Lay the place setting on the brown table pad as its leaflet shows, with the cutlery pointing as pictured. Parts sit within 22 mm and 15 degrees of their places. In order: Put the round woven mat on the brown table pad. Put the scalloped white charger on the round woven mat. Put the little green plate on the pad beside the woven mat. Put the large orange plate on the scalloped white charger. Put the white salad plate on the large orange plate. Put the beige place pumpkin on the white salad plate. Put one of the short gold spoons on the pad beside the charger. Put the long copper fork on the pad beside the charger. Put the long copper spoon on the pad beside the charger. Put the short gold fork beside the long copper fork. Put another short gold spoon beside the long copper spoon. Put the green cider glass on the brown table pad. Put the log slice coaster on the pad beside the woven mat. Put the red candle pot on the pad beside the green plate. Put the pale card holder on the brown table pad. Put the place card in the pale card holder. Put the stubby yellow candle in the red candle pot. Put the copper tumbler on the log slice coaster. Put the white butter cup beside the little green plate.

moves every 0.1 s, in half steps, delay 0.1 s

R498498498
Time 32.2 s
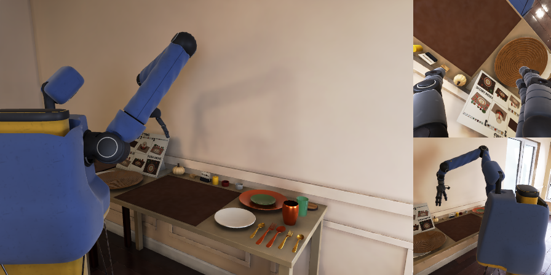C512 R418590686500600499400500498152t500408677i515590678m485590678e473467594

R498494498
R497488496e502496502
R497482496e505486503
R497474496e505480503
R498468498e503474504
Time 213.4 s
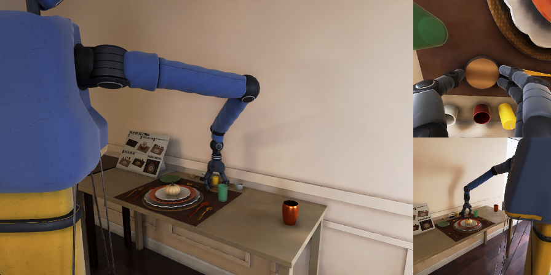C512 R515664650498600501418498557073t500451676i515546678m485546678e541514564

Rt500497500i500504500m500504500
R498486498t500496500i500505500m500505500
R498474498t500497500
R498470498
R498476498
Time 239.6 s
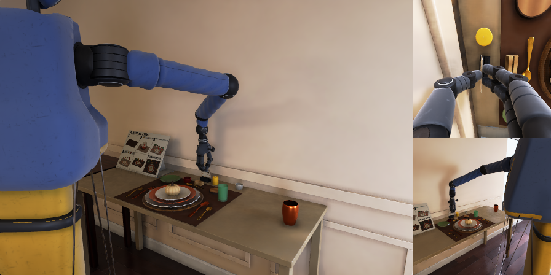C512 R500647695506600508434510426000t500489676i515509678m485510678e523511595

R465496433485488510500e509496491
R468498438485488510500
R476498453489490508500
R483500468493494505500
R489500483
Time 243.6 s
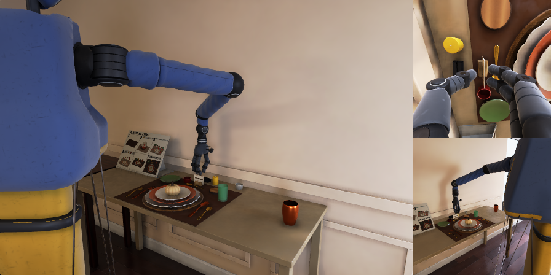C512 R495645679496600499430496429035t500470677i515528678m485527678e529511586

R537494502508538499500
R537494504508538499500
R537494502508538499500m500501500
R539494502510538498500
R537494502510538498500e511502482
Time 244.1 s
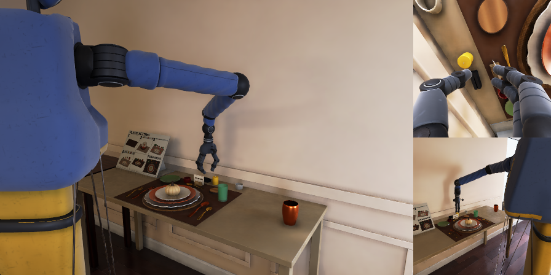C512 R506645680499600507409501458044t500466677i515532678m485532678e534512579

R536494500508536499500e510500484
R533494503508532499500
R527496502508528499500
R518494501506522497500
R512494500504514497500
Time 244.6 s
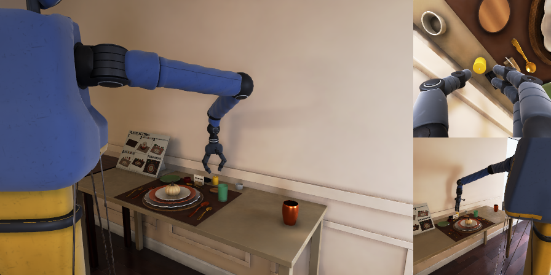C512 R515644681503599513401505487044t500466676i515532678m485532678e536511574

R504494499502506500500
hold
hold
hold
hold
R498516500
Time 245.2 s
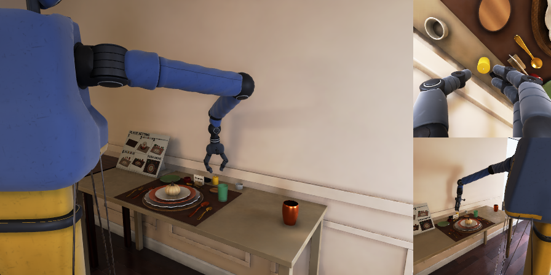C512 R517644681504599514401505491044t500466676i515532678m485532678e537511574

R499536504
R499550506
R499548506
R499540504
R500528502
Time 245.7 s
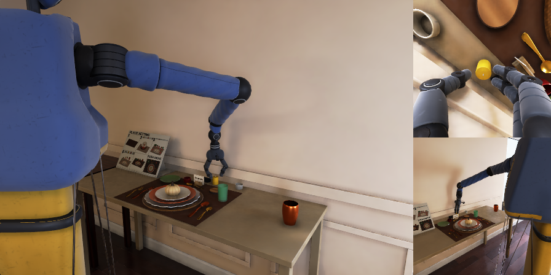C512 R517656683504599514401505491044t500466676i515532678m485532678e533517578

R498512500
hold
hold
hold
Rt500504500i500496500m500497500
Rt500512500i500488500m500489500
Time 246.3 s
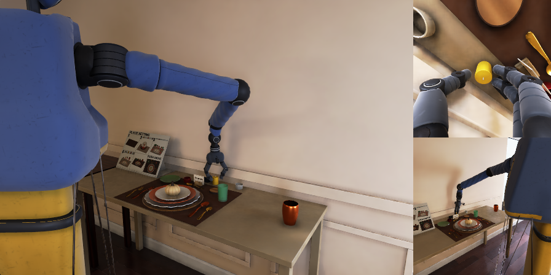C512 R517658683504599514401505491044t500466676i515532678m485532678e533518578

Rt500512500i500488500m500489500
Rt500503500i500499500m500498500
Rt500501498i500500498
Rt500504498i500497498m500498499
Rt500506497i500495498m500496498
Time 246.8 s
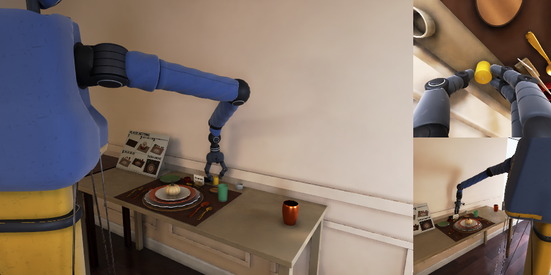C512 R517658683504599514401505491031t500473676i515526678m485527678e533518578

hold
R498492498t500507499i500494499m500494499
R497476494t500506499e501488504
R493456493
R473438496
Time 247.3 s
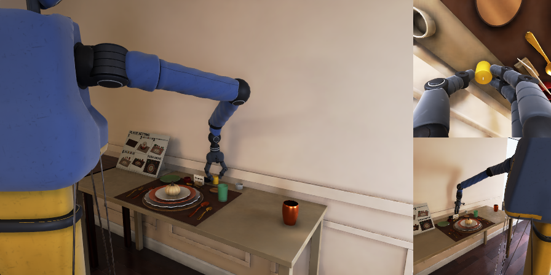C512 R517656683504599514401505491029t500474676i515525678m485526678e534515577

R449430500
R425436510
R411450514
R406460519
R406460517e471496545
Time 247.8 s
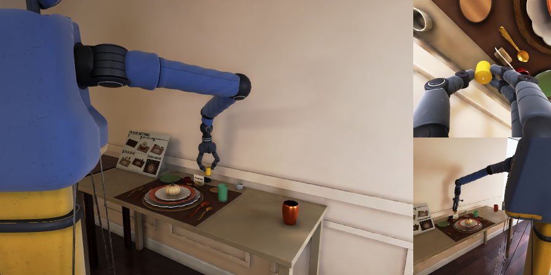C512 R500641685504599515401505491029t500474676i515525678m485526678e532512581

R403460515e469492547
R407464517
R411490514
R421520513
R451544508
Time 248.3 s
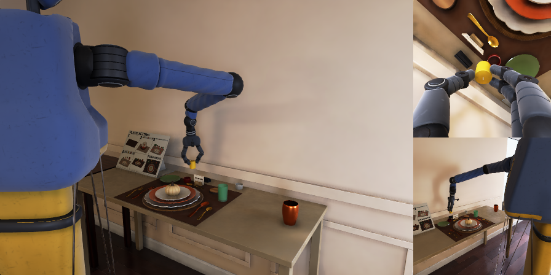C512 R476635691504599514401505491029t500474676i515525678m485526678e524513593

R480552503
R495544497
R499530496
R500510498
hold
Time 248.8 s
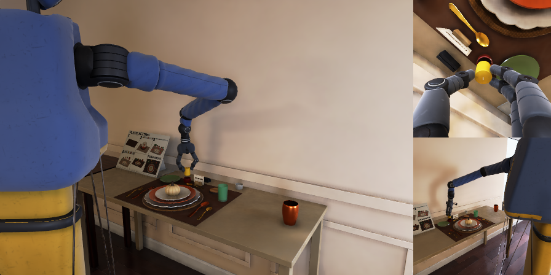C512 R472647692504599514401505491029t500474676i515525678m485526678e521518596

hold
hold
hold
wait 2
R498506498
R500514498
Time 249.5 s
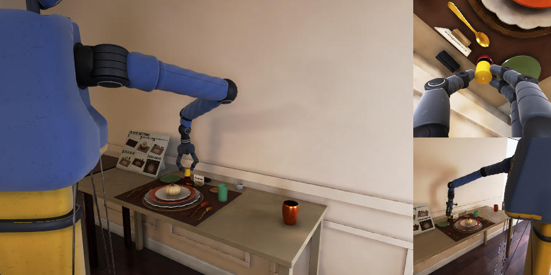C512 R472648692504599514401505491029t500474676i515525678m485526678e521519596

R500518498e491508507
R498518498
R498518498
R498518498
R498516498
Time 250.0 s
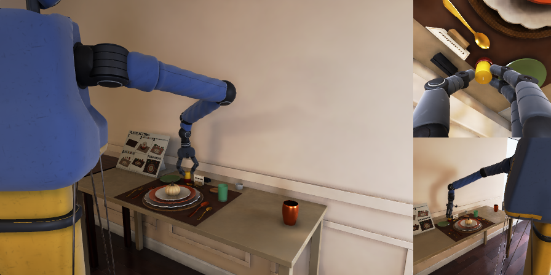C512 R472654692504599514401505491029t500474676i515525678m485526678e519521597

R498514498
hold
hold
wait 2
R498498498t500505499i500496499m500496499
R498500498t500502500i500499500m500499500
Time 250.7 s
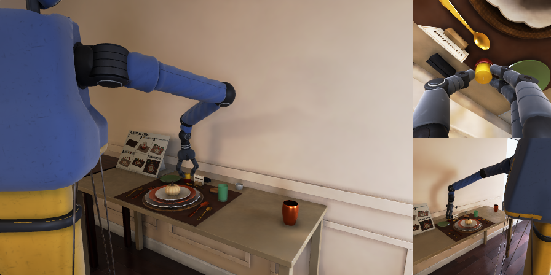C512 R472656692504599514401505491029t500474676i515525678m485526678e519522597

Rt500499500i500501500m500501500
R500492498t500498500i500502500m500502500
R500474498t500497500i500504500m500504500
R501450494t500496500i500504500m500504500
R513432480t500488500i500511500m500511500
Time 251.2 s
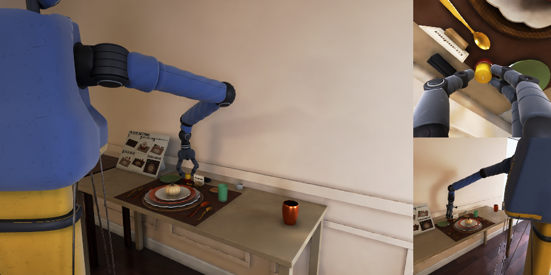C512 R472653692504599514401505491036t500471677i515528678m485529678e520520596

R532428462498500500500t500481500i500518500m500518500
R556448443t500478500i500522500m500521500e548464448
R570476428496500501500
R575490421
R576492419496500501500
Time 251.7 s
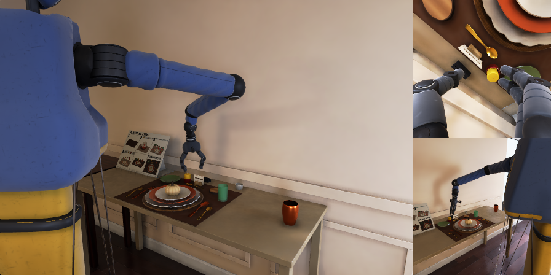C512 R485641678504599513401505491083t500446677i515552678m485552678e533512580

R576492419
R575492421496500501500
R574492419
R576492419496500501500
R578492419
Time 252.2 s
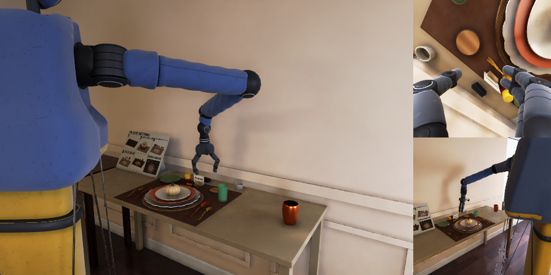C512 R505640657503599511400504491086t500445677i515553678m485553678e545507557

R576492419496500501500
R575492421
R574492419496500501500
R576492419
R575490421498500500500
